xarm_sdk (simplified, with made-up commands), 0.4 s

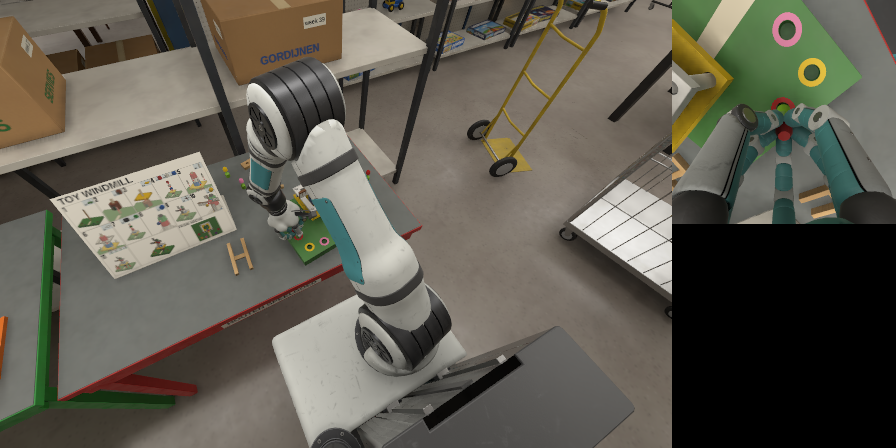R 519 47 86, 0 -22 -98, 3 98 -22, 13, tips 0 -14 146, 14 -5 146, 8 12 147, -9 12 146, -14 -4 146. Base. Camera 5 155 888, 49 -26 -83, -46 -89 0
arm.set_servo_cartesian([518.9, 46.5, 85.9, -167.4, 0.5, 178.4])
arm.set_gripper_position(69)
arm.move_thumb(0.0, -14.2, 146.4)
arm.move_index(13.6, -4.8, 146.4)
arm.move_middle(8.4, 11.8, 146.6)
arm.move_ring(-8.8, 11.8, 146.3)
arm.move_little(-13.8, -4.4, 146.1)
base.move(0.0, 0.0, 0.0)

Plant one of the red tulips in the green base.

arm.set_servo_cartesian([523.4, 42.4, 80.6, -172.8, -1.7, 178.9])
arm.set_gripper_position(3)
arm.move_thumb(0.0, -5.6, 141.8)
arm.move_index(2.2, -0.9, 139.9)
arm.move_middle(1.0, 0.8, 139.1)
arm.move_ring(-1.2, 2.3, 139.7)
arm.move_little(-1.9, -0.7, 139.3)
base.move(0.2, 0.0, 0.0)
